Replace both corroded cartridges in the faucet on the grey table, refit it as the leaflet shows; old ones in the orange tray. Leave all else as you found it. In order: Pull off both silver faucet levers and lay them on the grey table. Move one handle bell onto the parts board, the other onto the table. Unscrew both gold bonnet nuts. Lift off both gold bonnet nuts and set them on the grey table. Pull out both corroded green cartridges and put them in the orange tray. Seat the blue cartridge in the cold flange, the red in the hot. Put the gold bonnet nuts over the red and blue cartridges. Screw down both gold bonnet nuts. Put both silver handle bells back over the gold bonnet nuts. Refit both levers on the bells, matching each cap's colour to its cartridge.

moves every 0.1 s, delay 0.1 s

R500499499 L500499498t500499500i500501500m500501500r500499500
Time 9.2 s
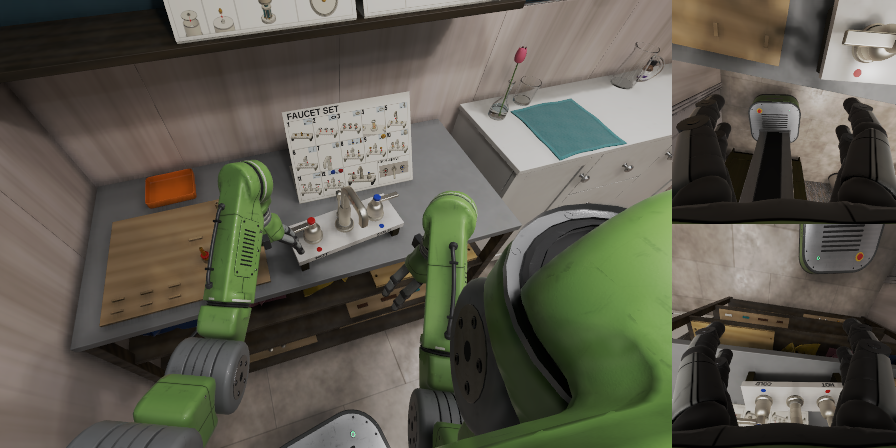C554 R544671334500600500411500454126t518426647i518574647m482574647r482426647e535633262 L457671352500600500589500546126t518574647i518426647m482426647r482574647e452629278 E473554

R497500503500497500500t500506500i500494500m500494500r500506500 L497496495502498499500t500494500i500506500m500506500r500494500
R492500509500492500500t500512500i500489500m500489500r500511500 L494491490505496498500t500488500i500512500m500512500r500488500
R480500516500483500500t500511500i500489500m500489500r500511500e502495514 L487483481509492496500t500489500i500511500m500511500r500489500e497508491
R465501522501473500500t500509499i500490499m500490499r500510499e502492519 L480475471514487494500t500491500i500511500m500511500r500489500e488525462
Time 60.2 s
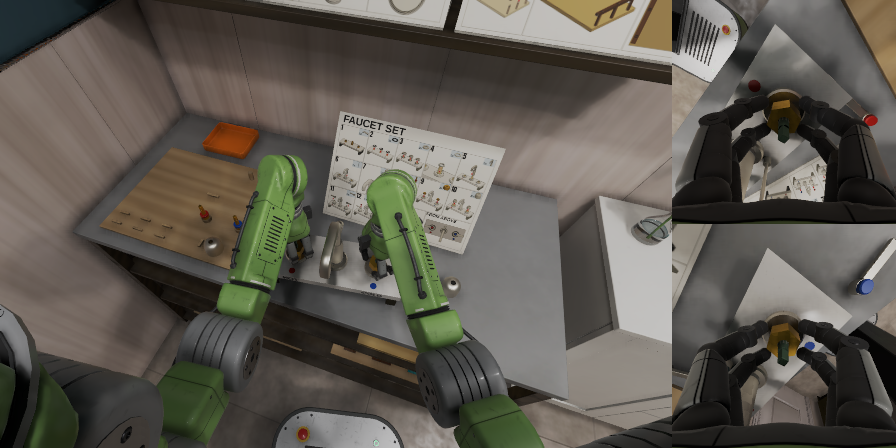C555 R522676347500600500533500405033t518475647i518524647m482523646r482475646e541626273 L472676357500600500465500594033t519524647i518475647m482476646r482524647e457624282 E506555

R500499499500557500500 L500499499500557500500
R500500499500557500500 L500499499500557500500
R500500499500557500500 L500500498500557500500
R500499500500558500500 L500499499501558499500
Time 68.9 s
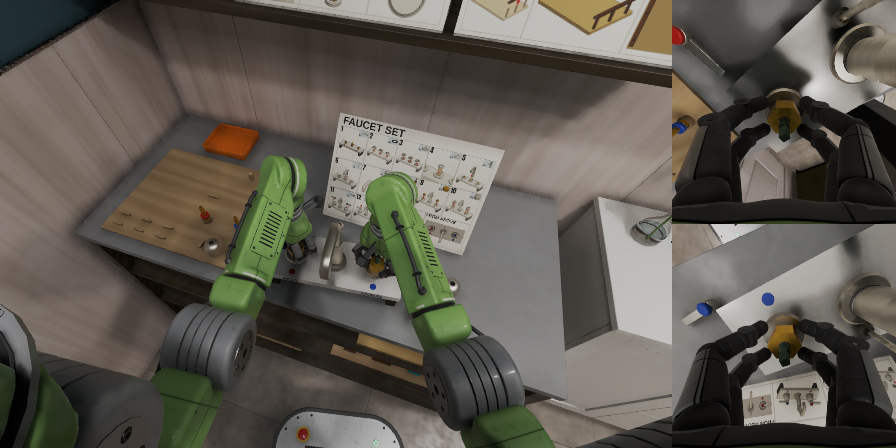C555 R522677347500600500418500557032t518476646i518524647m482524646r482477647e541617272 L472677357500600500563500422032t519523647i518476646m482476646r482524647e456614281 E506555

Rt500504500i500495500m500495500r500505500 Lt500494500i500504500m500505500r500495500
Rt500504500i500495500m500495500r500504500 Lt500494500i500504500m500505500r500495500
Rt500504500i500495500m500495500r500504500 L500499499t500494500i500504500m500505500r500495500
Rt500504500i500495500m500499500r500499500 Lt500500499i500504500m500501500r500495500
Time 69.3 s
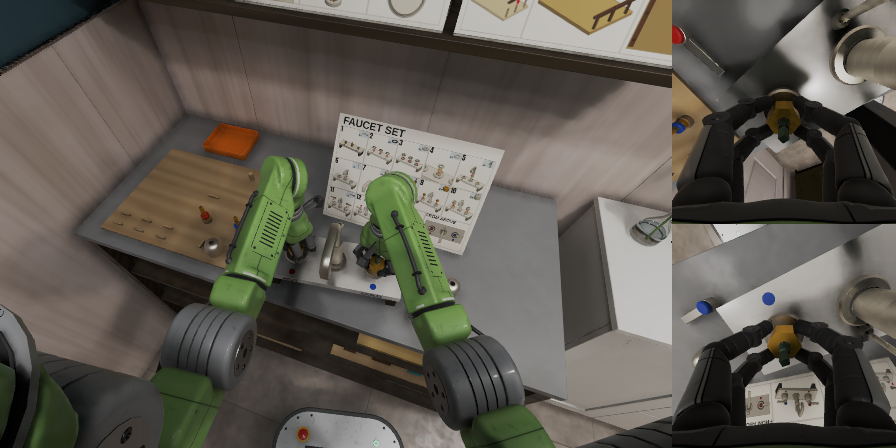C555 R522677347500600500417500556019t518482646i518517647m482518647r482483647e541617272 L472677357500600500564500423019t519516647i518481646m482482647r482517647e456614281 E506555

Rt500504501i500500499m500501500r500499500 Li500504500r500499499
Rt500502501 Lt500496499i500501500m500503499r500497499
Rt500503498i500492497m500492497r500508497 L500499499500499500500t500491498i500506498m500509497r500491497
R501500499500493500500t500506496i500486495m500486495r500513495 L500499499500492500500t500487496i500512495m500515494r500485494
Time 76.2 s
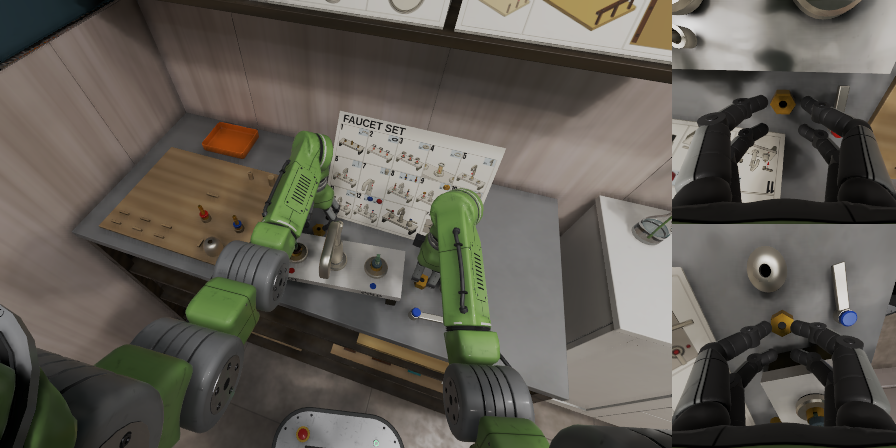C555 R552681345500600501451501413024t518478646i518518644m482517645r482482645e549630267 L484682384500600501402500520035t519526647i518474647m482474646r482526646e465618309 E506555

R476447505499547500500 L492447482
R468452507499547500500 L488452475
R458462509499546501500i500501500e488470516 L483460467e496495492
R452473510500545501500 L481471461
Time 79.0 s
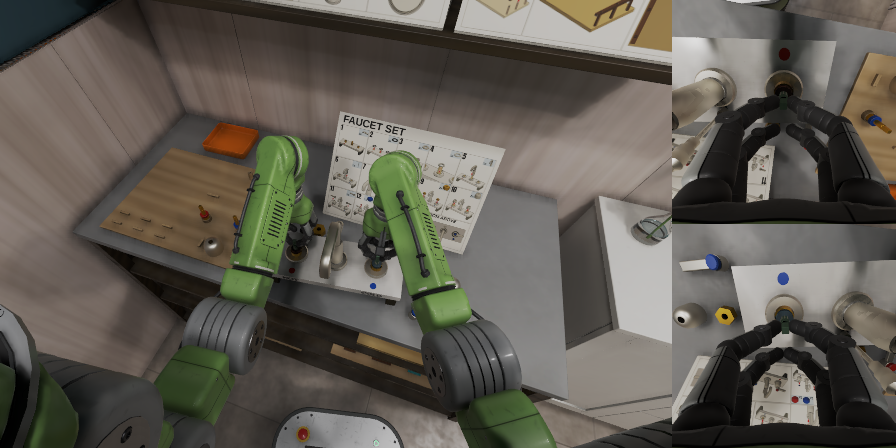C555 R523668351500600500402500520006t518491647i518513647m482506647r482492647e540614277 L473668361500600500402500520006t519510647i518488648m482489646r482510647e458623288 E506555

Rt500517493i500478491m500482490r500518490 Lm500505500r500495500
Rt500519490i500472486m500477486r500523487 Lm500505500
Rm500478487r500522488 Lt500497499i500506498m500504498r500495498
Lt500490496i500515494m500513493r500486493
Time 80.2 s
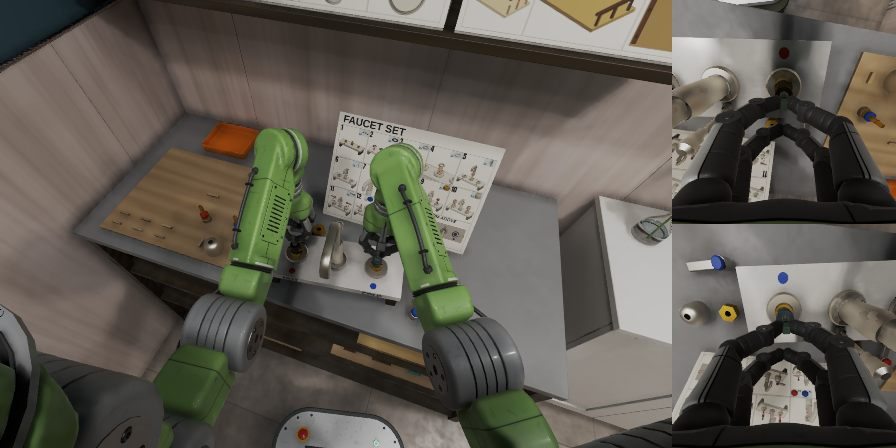C555 R523663351500600500402500520002t518494647i518512647m482504645r482494645e540612276 L473663361500600500402500520002t519509646i518491646m482494646r482504646e458621288 E506555

R511478488500499500500 L497478486500499500500
R520492477500498500500e509506481 L495492473500498500500
R528504464500498500500e512519468 L493504459500498500500e491498461
R531510454500498500500e513523459 L491510448500498500500e489500450
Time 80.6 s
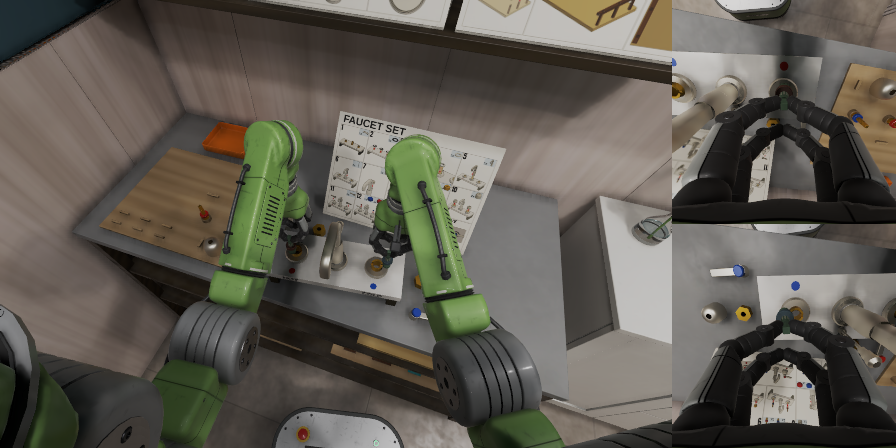C555 R531656342500600501402500518002t518494647i518512647m482504645r482494645e544613267 L471657351500600501402500518002t519509646i518491646m482494646r482505646e456617278 E506555

R529513448499497500500e512519452 L491513443499497500500
R525514445499497500500 L491514442499497500500
R520512444499497500500 L491512443499497500500
R515511443499497499500 L492511443499497500500
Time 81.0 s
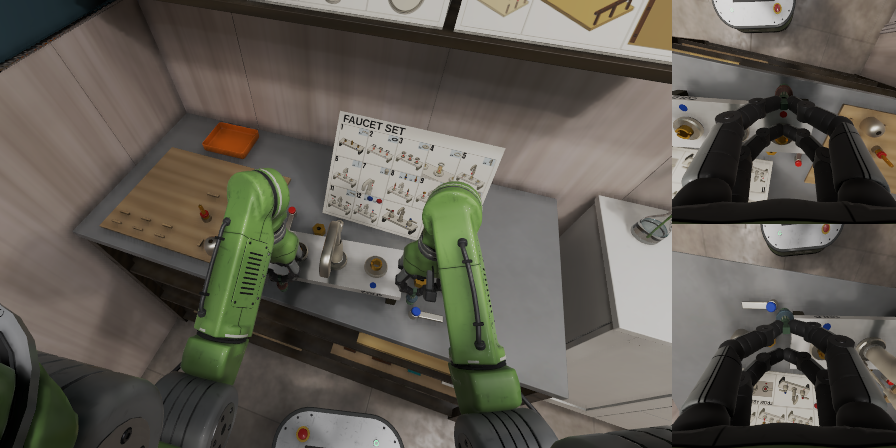C555 R541661324499600501401499515002t518494647i518512647m482504645r482494645e547618252 L467661331500600502401500514002t519509646i518491646m482494646r482505646e452620261 E506555

R508508445499497499500 L493508446
R503506449 L494505451498498501500
R501503462499498500500 L496503463498498501500
R499502476 L497502477
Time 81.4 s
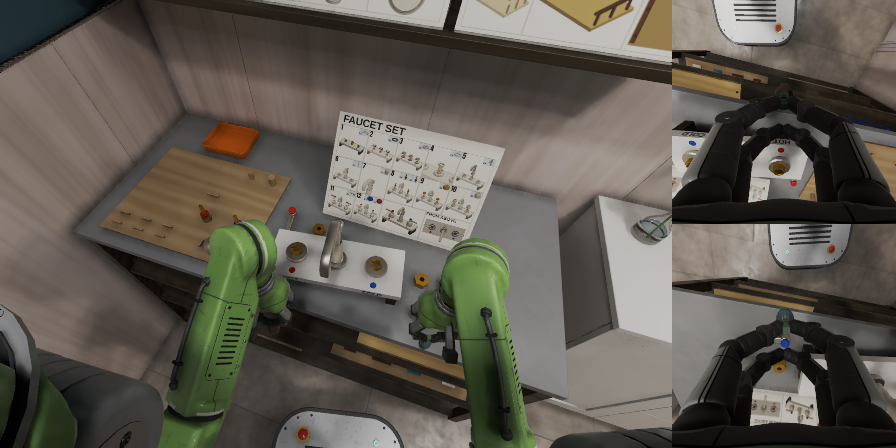C555 R544664302500600501401500511002t518494647i518512647m482504645r482494645e549619229 L465663310500600501401500511002t519509646i518491646m482494646r482505646e447622239 E506555

R499501489 L499501490499499500500
hold
hold
R500500500499500500500
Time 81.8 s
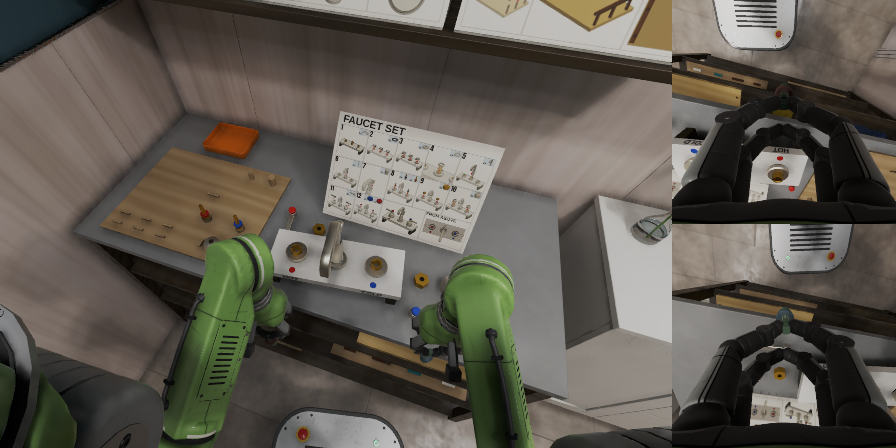C555 R544664298500600501401500510002t518494647i518512647m482504645r482494645e550619222 L464664305500600500400500510002t519509646i518491646m482494646r482505646e445622234 E506555

hold
hold
B500501500
R500500500 B500506503
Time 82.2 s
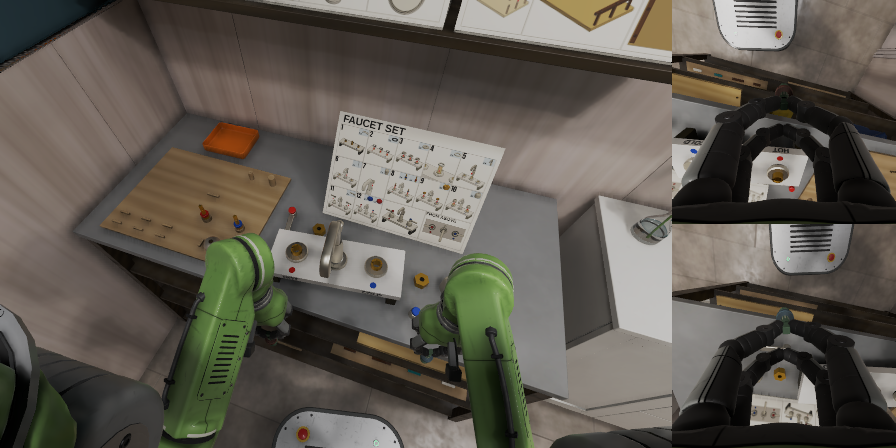C555 R544664297500600500401500510002t518494647i518512647m482504645r482494645e550619223 L465664305500600500400500510002t519509646i518491646m482494646r482505646e445622234 E506555

B499515508
B498526514
B497536519
B496545524
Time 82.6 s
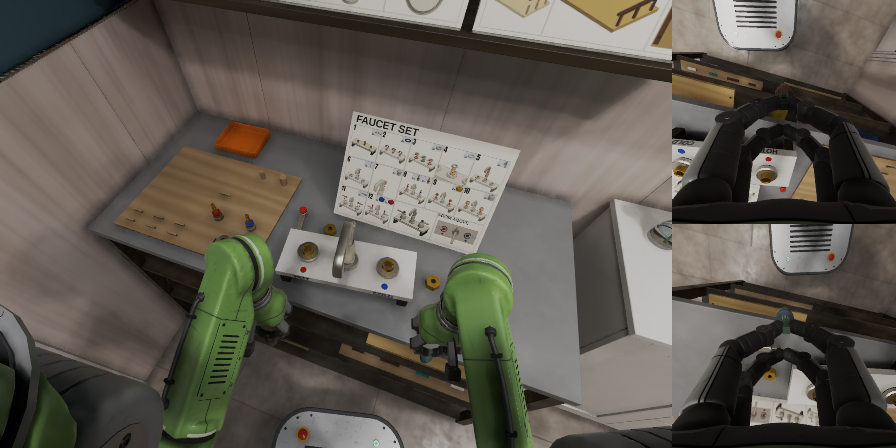C555 R542664298499600500401499510002t518494647i518512647m482504645r482494645e548619223 L463664305499600500400499510002t519509646i518491646m482494646r482505646e443622234 E506555

B496553528
B495558531
B495560532
B495561532
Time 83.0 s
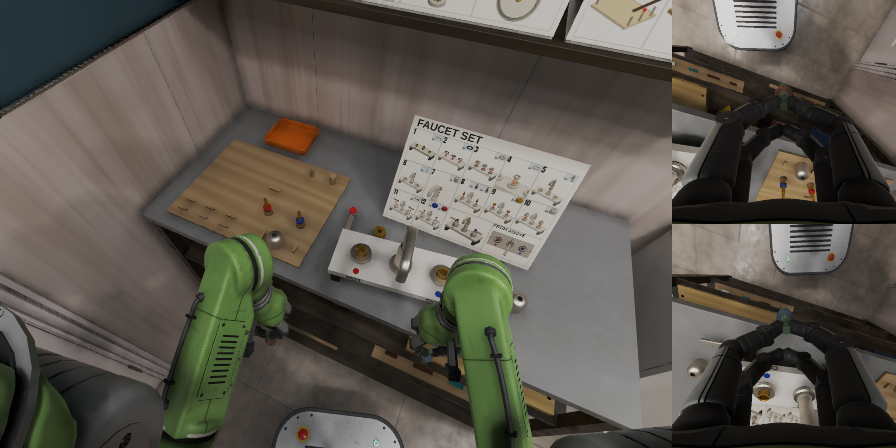C555 R544664297500600500401500510002t518494647i518512647m482504645r482494645e553619222 L464664305500600500400500510002t519509646i518491646m482494646r482505646e449622234 E506555

B495559532
B495557530
B495551527
B496545524
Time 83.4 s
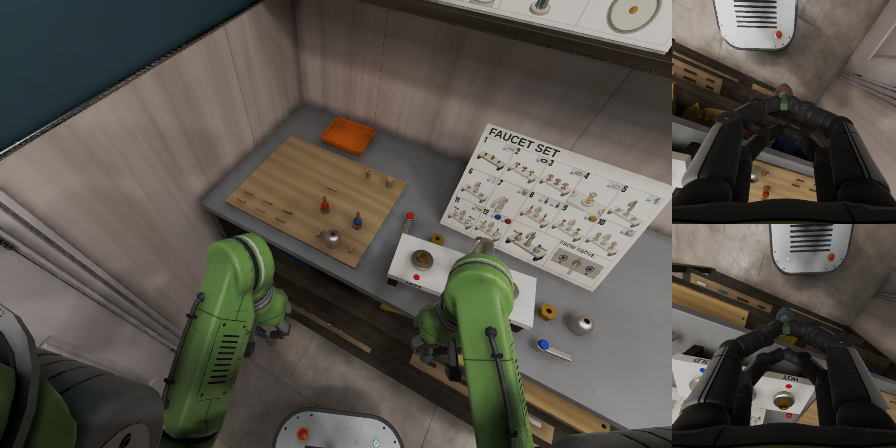C555 R544664297500600500401500510002t518494647i518512647m482504645r482494645e551619223 L465664305500600500400500510002t519509646i518491646m482494646r482505646e446622234 E506555

B497536520
L503499499 B499526514
B499515508
B501506504
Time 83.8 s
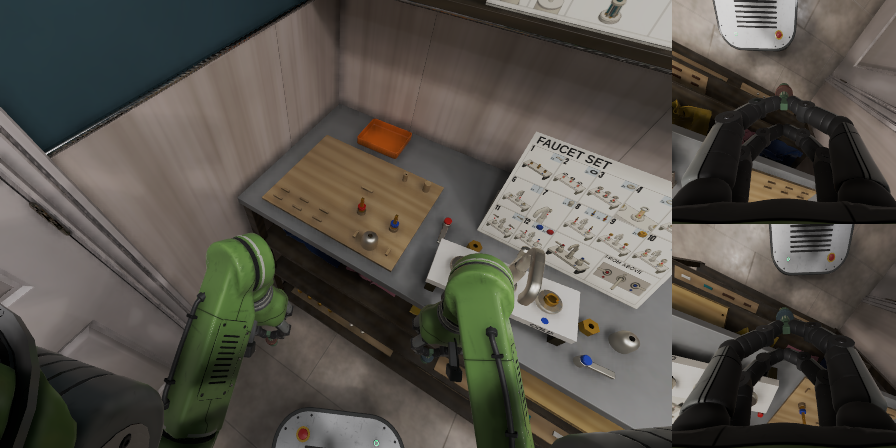C555 R545664298500600500401500510002t518494647i518512647m482504645r482494645e553619223 L466664305500600500400500510002t519509646i518491646m482494646r482505646e448622234 E506555

B508504505
B519507510
B529513516
B539519522
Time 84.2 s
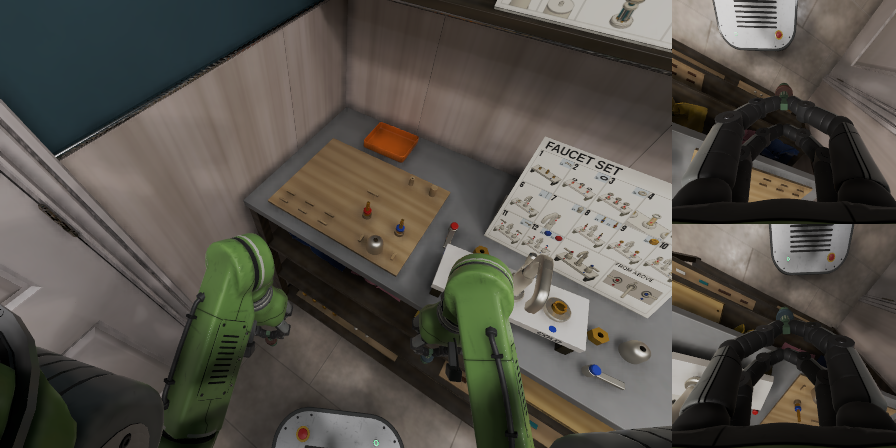C555 R543664299499600501401499510002t518494647i518512647m482504645r482494645e548619226 L464663307499600501400499510002t519509646i518491646m482494646r482504646e443622237 E506555

B547524527
B553527531
B557529533
B559530534
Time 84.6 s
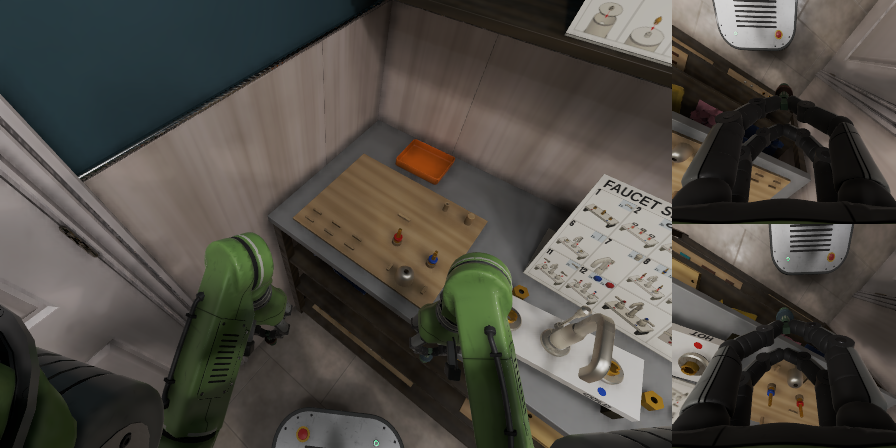C555 R544664298500600500401500510002t518494647i518512647m482504645r482494645e551619219 L464664305500600500400500510002t519509646i518491646m482494646r482505646e447622231 E506555

B559529535
B556528534
B552526531
B546524527
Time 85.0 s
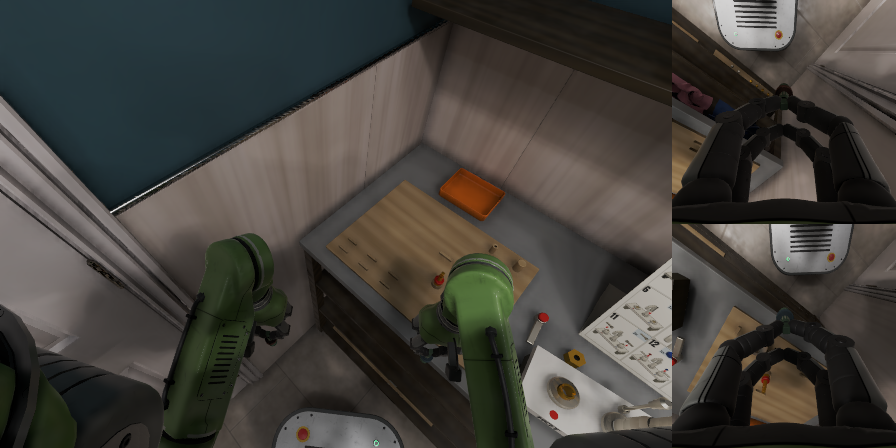C555 R544664297500600500401500510002t518494647i518512647m482504645r482494645e550619222 L464664305500600500400500510002t519509646i518491646m482494646r482505646e445622233 E506555

B539519522
B530514517
B519509511
B508504505
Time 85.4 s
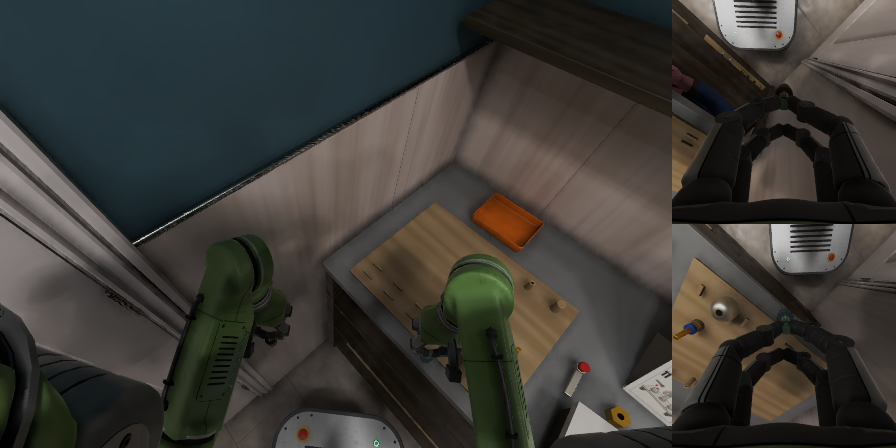C555 R544664296500600500401500510002t518494647i518512647m482504645r482494645e551619219 L465664304500600500400500510002t519509646i518491646m482494646r482505646e446622231 E506555

hold
Rt501517491
hold
hold
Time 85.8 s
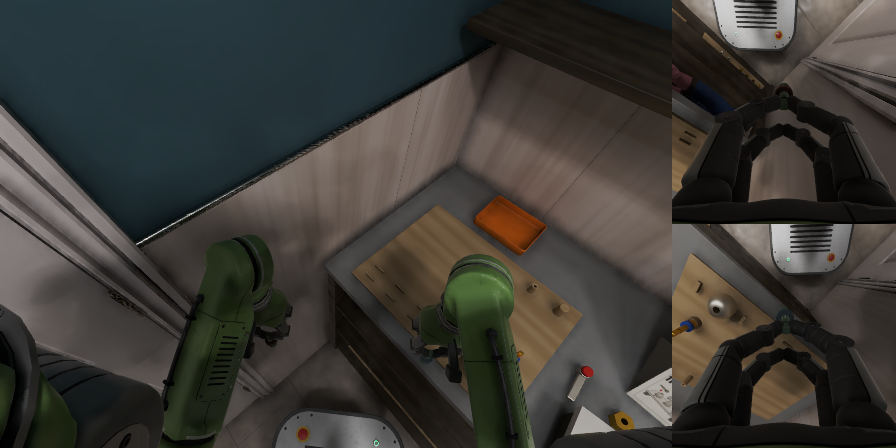C555 R544664298500600500401500510002t518494647i518512647m482504645r482494645e550619223 L464664305500600500400500510002t519509646i518491646m482494646r482505646e445622234 E506555

hold
hold
hold
hold
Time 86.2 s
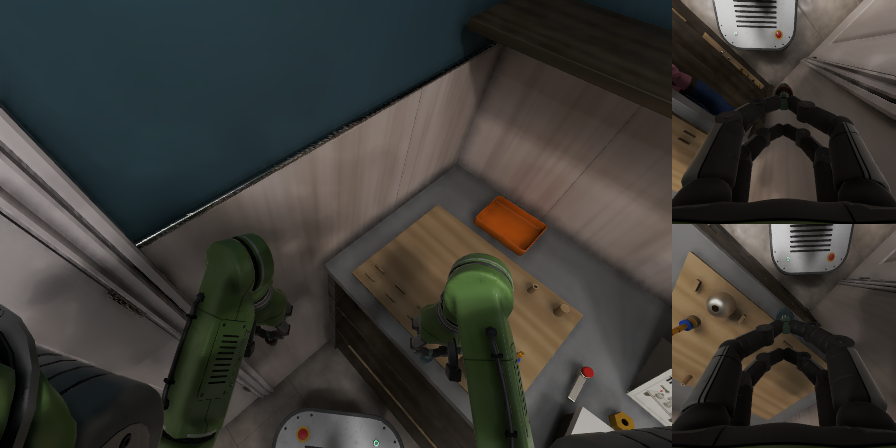C555 R544664297500600500401500510002t519494647i518512647m482504645r482494645e550619222 L464664305500600500400500510002t519509646i518491646m482494646r482505646e445622233 E506555

hold
E493499
E471495
E439488
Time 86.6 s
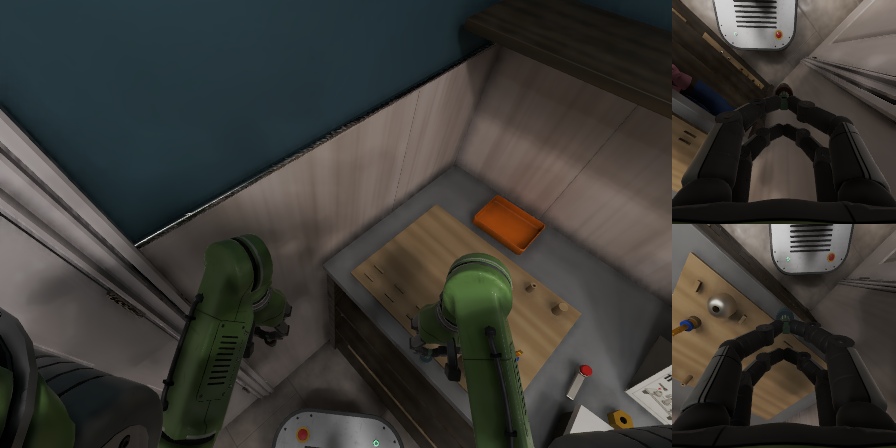C555 R542664299500600500400500507002t519494647i518512647m482504645r482494645e550619225 L462664304500600500400500506002t519509646i518491646m482494646r482505646e445622232 E504555

E407482
E387478
E384477
E400480
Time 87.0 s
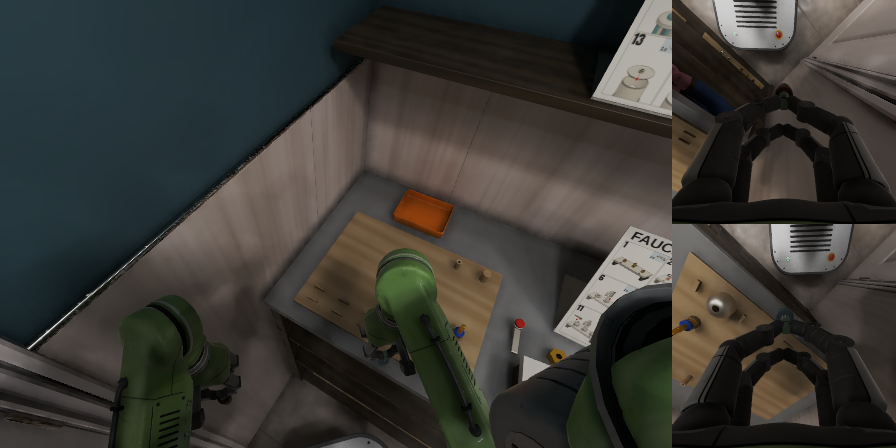C551 R516665309500600500404500471002t519494647i518512647m482504645r482494645e551620243 L440665286500600500404500470002t519509646i518491646m482494646r482505646e450623212 E483551

E432486
hold
hold
hold
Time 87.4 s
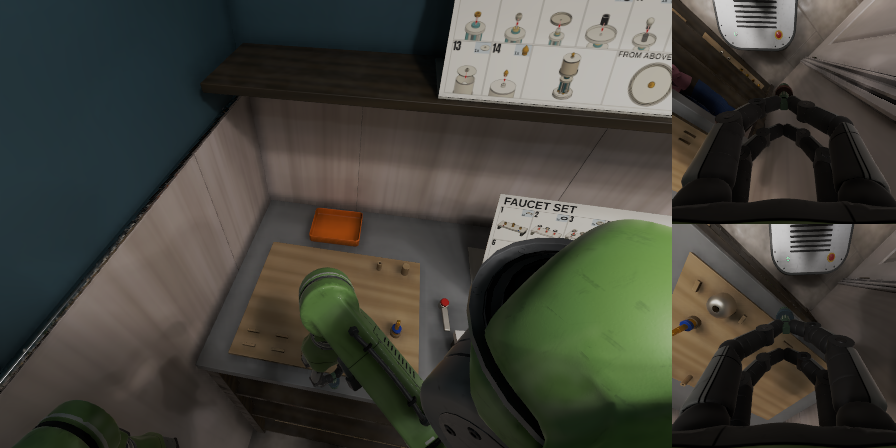C547 R494666311500600500417500444002t519494647i518512647m482504645r482494645e546621257 L427666266500600500417500444002t519509646i518491646m482494646r482505646e458624199 E466547

hold
Rt499517491i501472485
hold
hold
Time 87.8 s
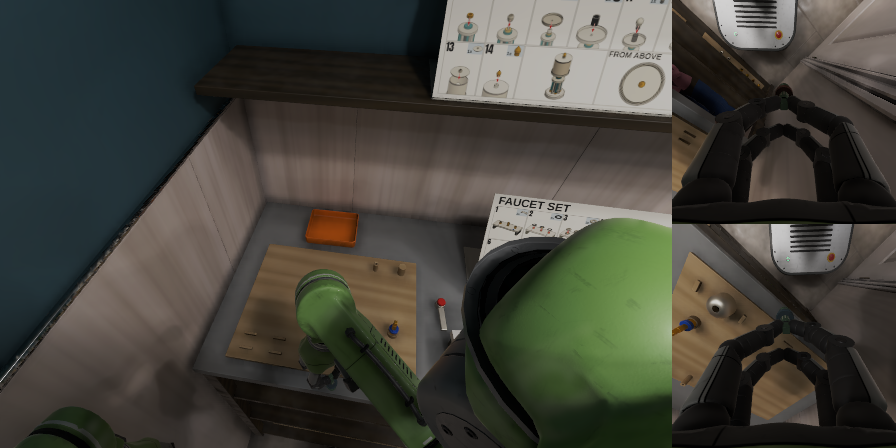C547 R493666311500600500417500444002t518494647i518512647m482504645r482494645e546621257 L427666266500600500418500443002t519509646i518491646m482494646r482505646e458624198 E466547

R497499506501501500500
R494499515502501501500e489509509 Le500499500
R490498531503503502500
R487498547505504503500
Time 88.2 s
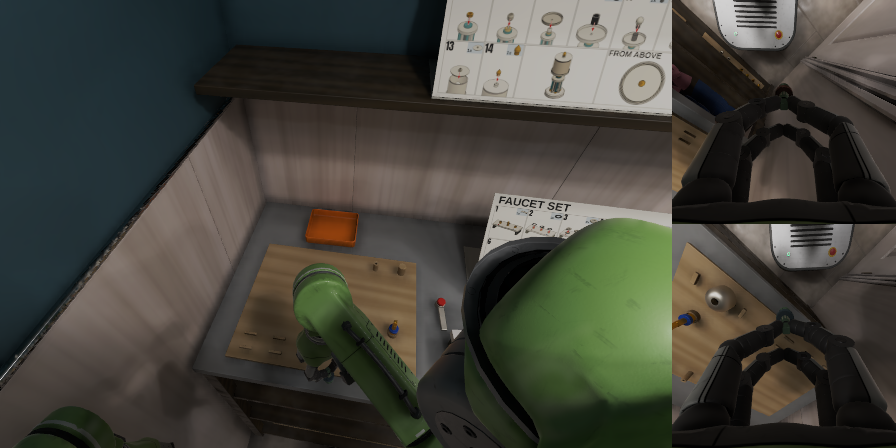C547 R491665318498600502416500446002t518494647i518512647m482504645r482494645e541623261 L427665266500600500418500443002t519509646i518491646m482494646r482505646e458623199 E466547

R488498558506505504500
R492499561507505504500
R495499562508505504500
R499500562508505503500
